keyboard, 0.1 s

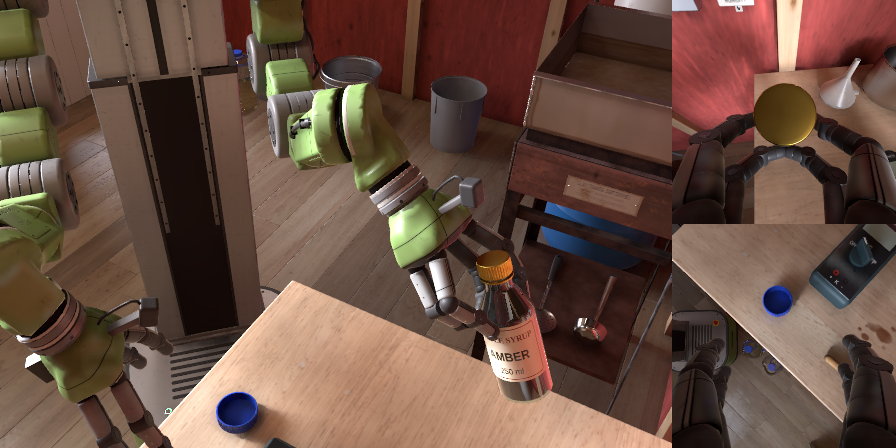R -203 597 410, 39 92 8, 24 -2 -97, 126, tips 18 -74 147, 18 74 147, -18 74 147, -18 -74 147. L 167 501 458, 61 63 -49, -63 1 -77, 49, tips 19 33 146, 18 -32 146, -18 -4 138, -18 6 139. Camera 663, 0 64 77, 100 0 0

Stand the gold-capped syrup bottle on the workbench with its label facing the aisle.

L> a9 r2 w3 i1 e4 x15
